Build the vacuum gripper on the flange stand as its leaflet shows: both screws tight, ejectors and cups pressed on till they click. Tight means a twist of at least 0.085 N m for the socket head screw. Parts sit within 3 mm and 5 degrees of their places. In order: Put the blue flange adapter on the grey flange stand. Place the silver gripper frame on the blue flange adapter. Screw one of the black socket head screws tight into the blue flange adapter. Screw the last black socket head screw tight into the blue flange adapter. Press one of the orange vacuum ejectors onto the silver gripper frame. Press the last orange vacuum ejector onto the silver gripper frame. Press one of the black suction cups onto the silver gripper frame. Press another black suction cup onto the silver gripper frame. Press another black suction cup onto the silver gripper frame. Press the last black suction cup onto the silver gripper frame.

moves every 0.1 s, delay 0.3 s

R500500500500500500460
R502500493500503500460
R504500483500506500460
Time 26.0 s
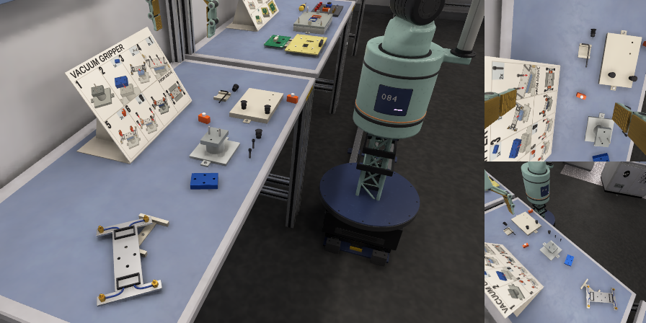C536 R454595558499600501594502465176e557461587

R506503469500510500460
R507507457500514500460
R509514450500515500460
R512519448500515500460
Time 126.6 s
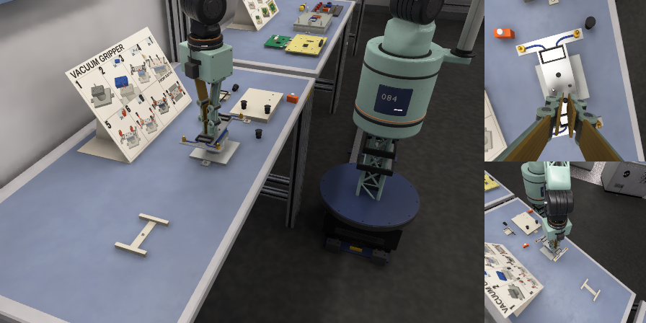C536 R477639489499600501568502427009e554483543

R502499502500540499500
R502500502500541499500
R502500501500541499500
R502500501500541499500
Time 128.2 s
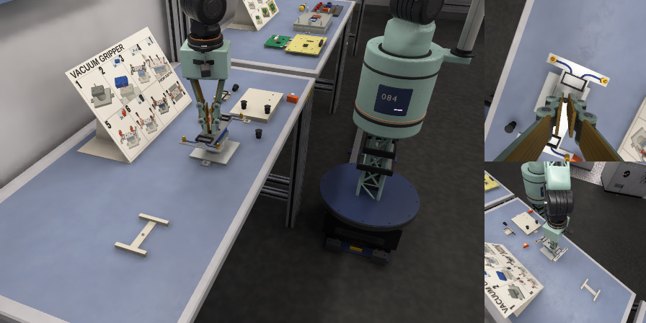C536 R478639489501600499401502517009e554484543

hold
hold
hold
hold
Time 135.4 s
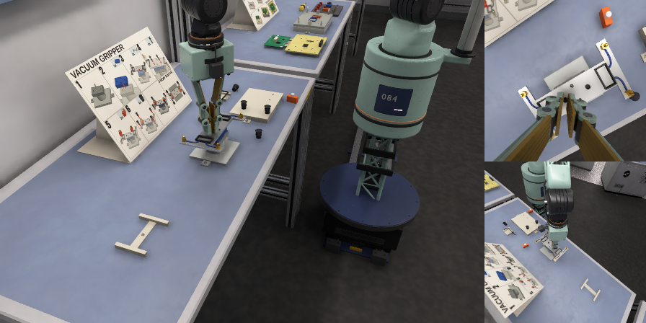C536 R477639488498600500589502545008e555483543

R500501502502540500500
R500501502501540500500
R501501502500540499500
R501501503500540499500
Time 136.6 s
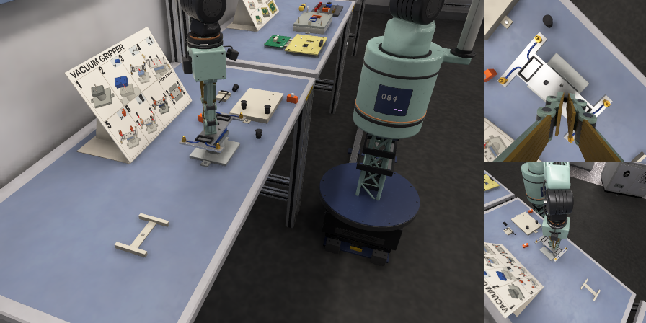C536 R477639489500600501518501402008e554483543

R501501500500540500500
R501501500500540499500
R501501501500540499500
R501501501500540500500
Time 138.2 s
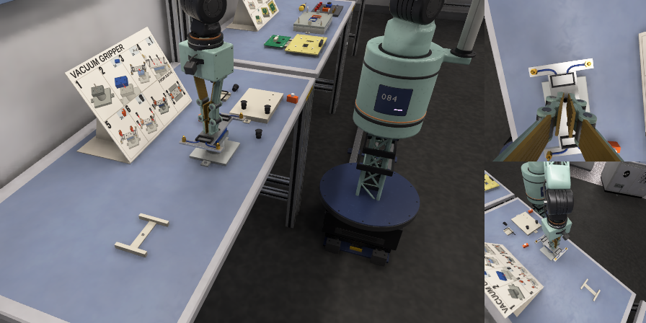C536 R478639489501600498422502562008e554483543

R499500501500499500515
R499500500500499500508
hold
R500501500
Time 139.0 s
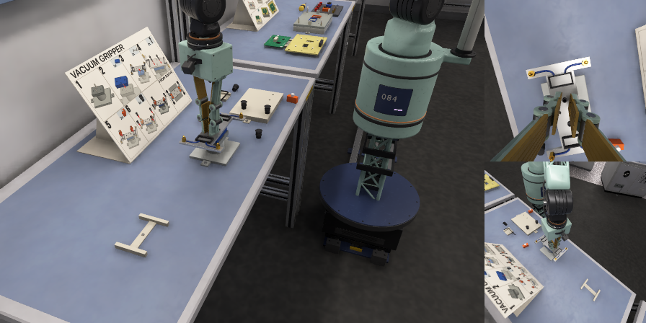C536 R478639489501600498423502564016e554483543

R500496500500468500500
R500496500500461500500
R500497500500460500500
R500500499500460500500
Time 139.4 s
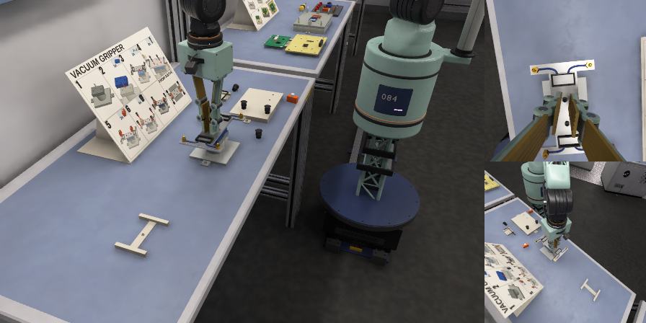C536 R478638489501600498413502549016e554483543

R500500499500460500500
R500500500500460500500
R500499501500460500500
R500500500500461500500
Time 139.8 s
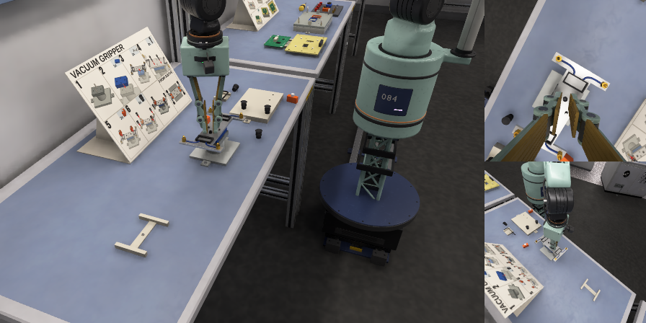C536 R478637489502600499401502489016e555483543

R500500500500461500500
R500500500500460500500
R500500500500460500500
R500500500500461500500
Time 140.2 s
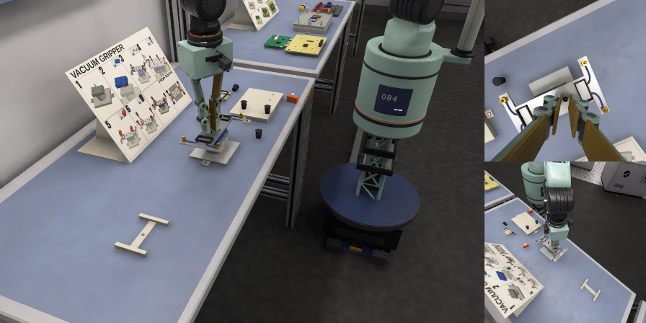C536 R477637489502600500425502433016e555483543

R500500500500461500500
R500500500500460500500
R500500500500460500500
R500500500500460500500
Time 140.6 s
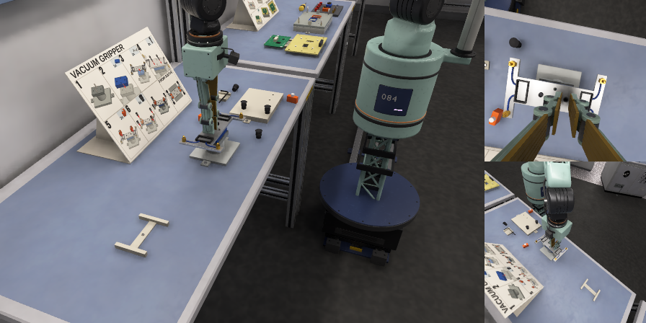C536 R477637489501600501478502403016e555483543

R500500500500461500500
R500500500500461500500
R500500500500460500500
R500500500500460500500
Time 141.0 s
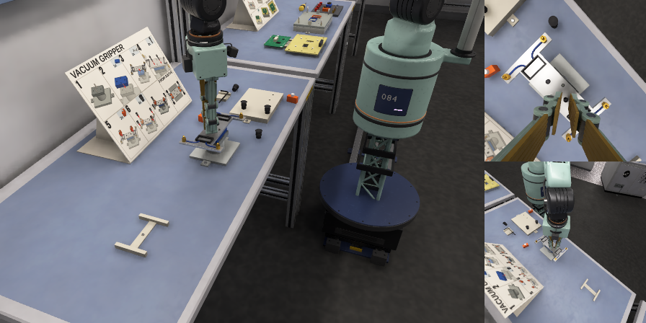C536 R477637489500600502539502408016e555483543

R500500500500461500500
R500500500500460500500
R500500500500460500500
R500500500500461500500
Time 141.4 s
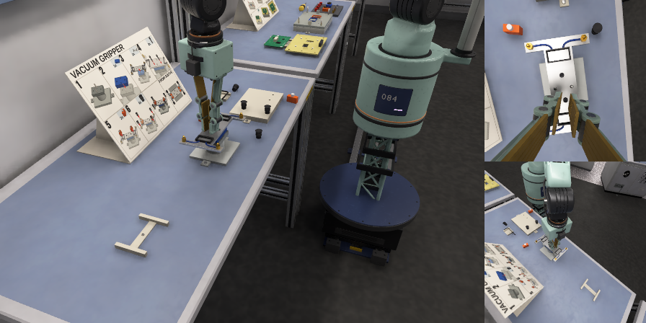C536 R477637489499600502585502447016e555483543

R500500500500461500500
R500500500500460500500
R500501500500460500500
R500501500500460500500
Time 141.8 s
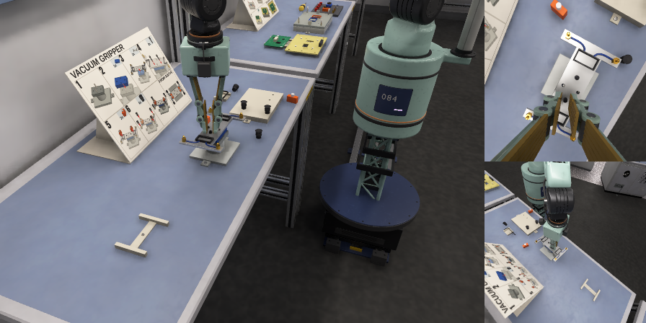C536 R477637489498600501600502506016e555483543

R500500500500460500500
R500499500500461500500
R500500500500461500500
R500500500500460500500
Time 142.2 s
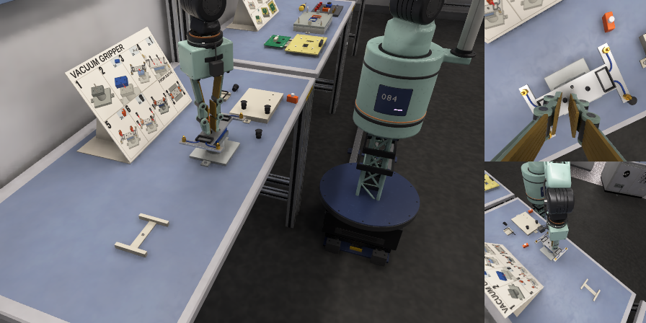C536 R477637489498600500578501563016e555483543

R500500500500460500500
R500500500499460500500
R500500501499460500500
R500500501500460500500
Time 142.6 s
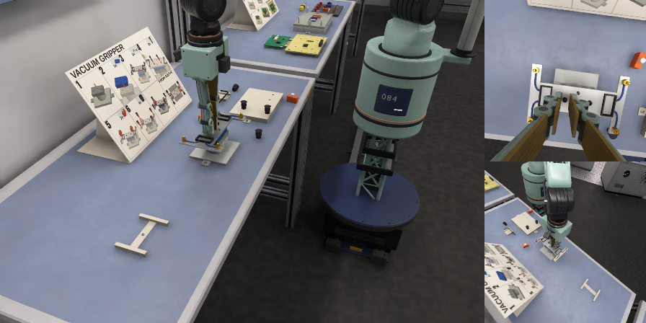C536 R477637489499600499527501596016e555483543

R500501500500467500500
R499505500500483500500
R499506500
hold
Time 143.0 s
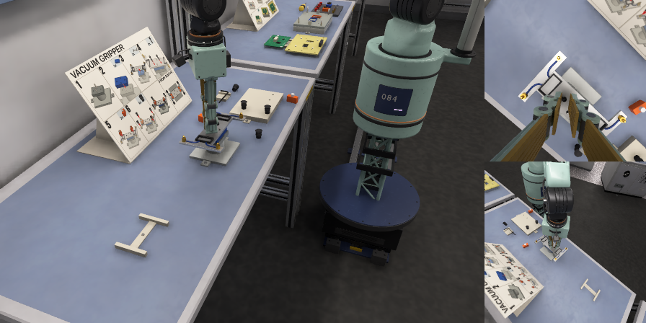C536 R478637489500600498467502594016e555482544

R500500500500500500484
R500500500500500500500
hold
hold
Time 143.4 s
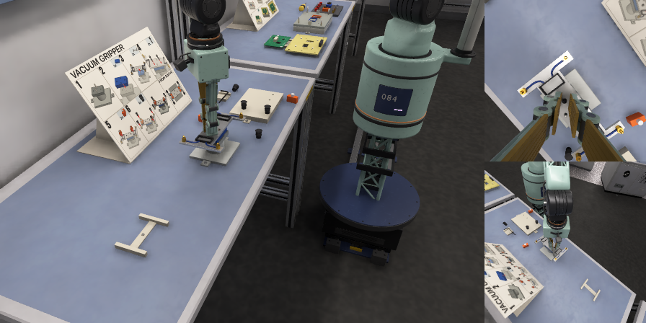C536 R477639489500600498459502591016e554484543

hold
hold
R500500501500507500500
R500500501500522500500
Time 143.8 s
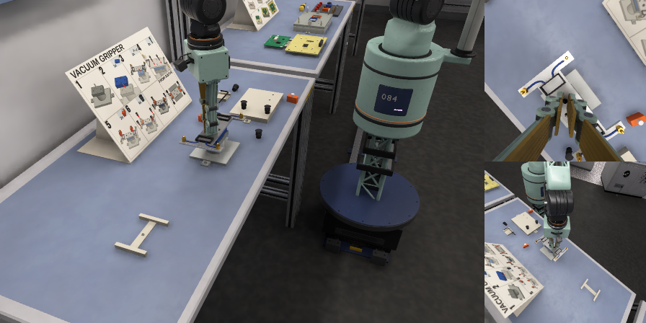C536 R477639488500600498459502591009e554484543

R500500501500535500500
R500500501500540500500
R499499501500541500500
R499499501501540500500
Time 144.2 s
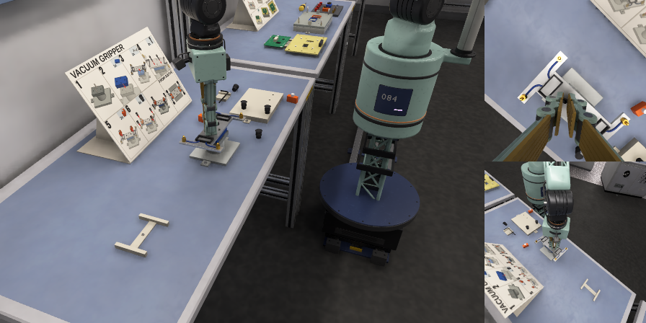C536 R477639488500600498480502598009e554484543

R499499501501540500500
R500499501500540500500
R500499501500541500500
R500499501500541500500
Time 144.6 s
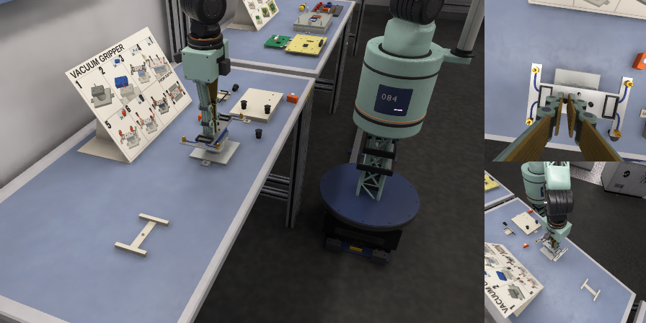C536 R477639488499600499540501591009e554484543

R500499501500540500500
R500499501500540500500
R499499501500540499500
R499499501500540499500
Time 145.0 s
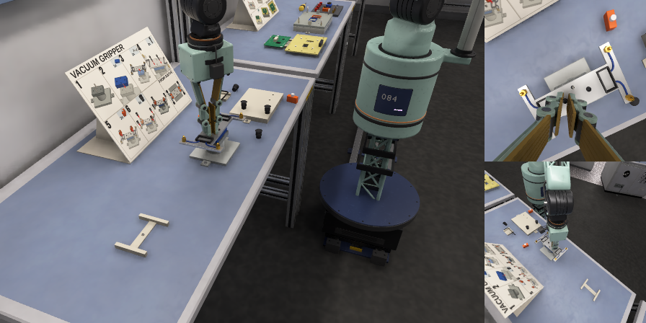C536 R477639489498600500586502551009e554483543

R499499501500540500500
R499499501501540500500
R499499500501540500500
R499499500500540500500
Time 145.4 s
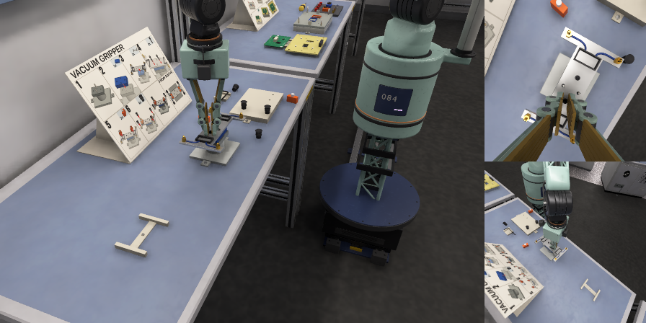C536 R477639489499600500600501491009e554484543

R499499500500541501500
R499499501500540500500
R499499501500540500500
R498499501500541500500
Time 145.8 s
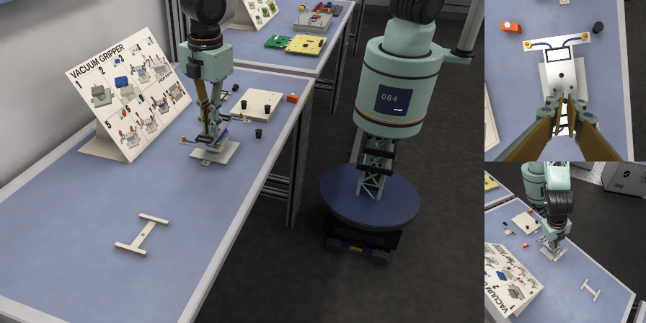C536 R477639489500600501576501435009e554484543

R498499500500540500500
R498499500500540500500
R498499501500541500500
R499499501500540500500
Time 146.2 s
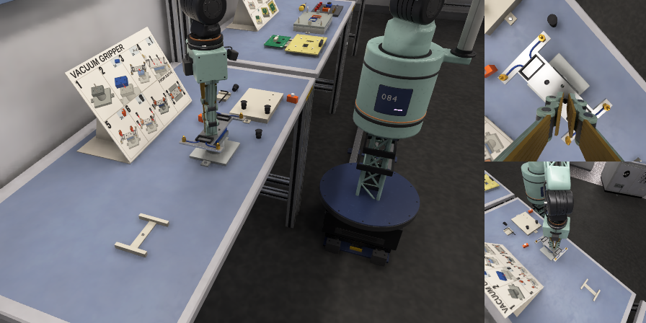C536 R477639489501600502524501403009e554484543

R499499501500541500500
R499499501500541500500
R499499501500541500500
R499499501500540500500
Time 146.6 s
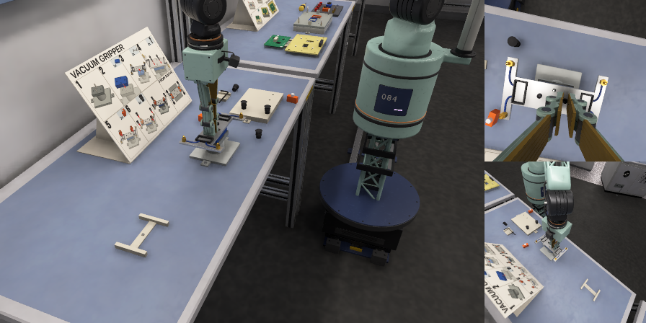C536 R478639489501600501464501407009e554484543

R499499502500540500500
R499499502500540500500
R499499501500540500500
R500499501500541500500
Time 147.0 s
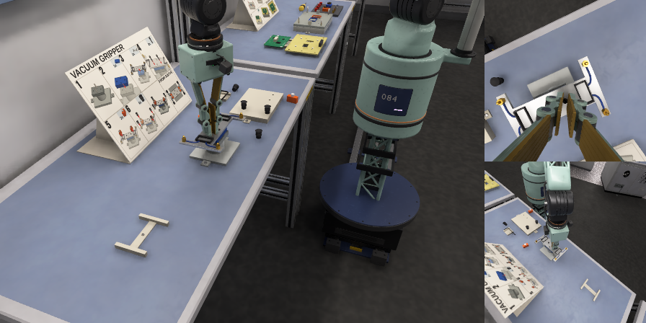C536 R478639489502600500416502445009e554484543

R500499501500541500500
R500499501500540500500
R500499501500540500500
R500499501500540500500
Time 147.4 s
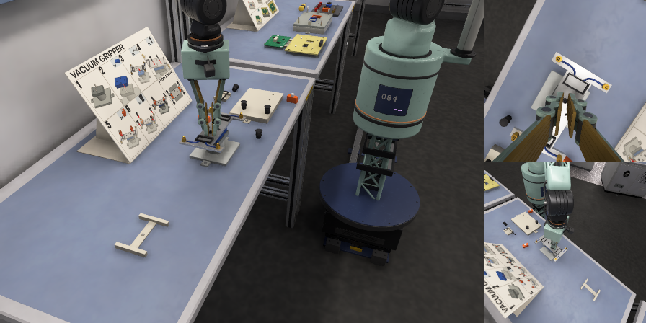C536 R478639489502600499400502504009e554484543

R500499501500530500500
R500499501500513500500
hold
hold
